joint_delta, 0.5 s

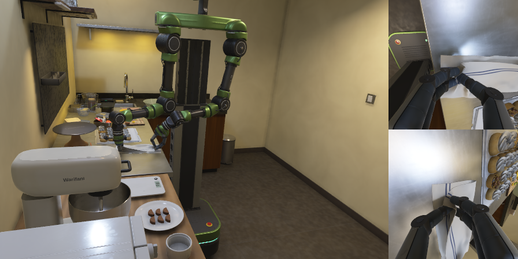R joints 67 -5 94 2 -91 119, 133 -518 933, -62 10 -78, -78 5 63, 0, tips 0 -7 145, 12 2 147, -12 1 147. L joints -74 5 80 36 -42 140, 159 -286 933, -13 -19 -97, -13 -97 21, 0, tips 0 15 144, 12 3 145, -12 2 146. Torso joints 830. Camera 1767 -591 1606, -90 30 -31, 30 95 7

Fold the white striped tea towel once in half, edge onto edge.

R496500495495506503500t500519490i500483491m500484492 L497505495480497520500t500485494i500511493m500512493
